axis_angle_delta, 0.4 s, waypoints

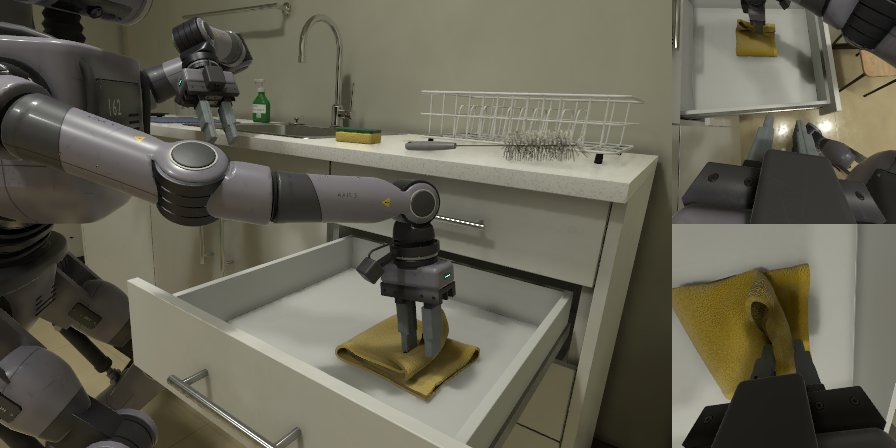R 638 -316 666, 12 -12 -98, 66 -73 17, 28. L 327 -49 933, 29 -49 -82, -86 -51 0, 28. Camera 432 -877 998, 13 96 -26, 99 -12 5

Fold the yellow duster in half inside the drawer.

right position: 0.0 0.0 2.6; rotation: -0.54 -0.65 -0.54 0.1
